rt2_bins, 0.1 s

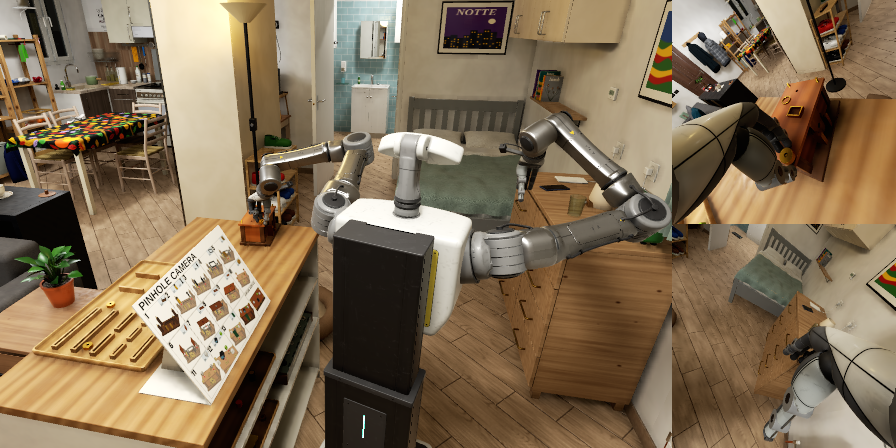R 547 -239 326, 0 0 -100, 100 0 0, 104, tips 9 -10 133, 25 112 135, 7 113 135, -11 113 131. L 353 666 118, 0 0 -100, -39 -92 0, 29, tips 15 -29 134, 25 -73 135, 7 -74 135, -11 -43 70. Base. Camera -877 -262 808, 81 40 -42, 44 -90 0

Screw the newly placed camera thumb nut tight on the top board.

0 128 128 128 128 128 128 0 128 128 128 128 128 128 128 128 128 128 128 128 128 128 128 128 128 128 185 128 128 128 128 128 128 128 128 128 128 128 128 128 128 128
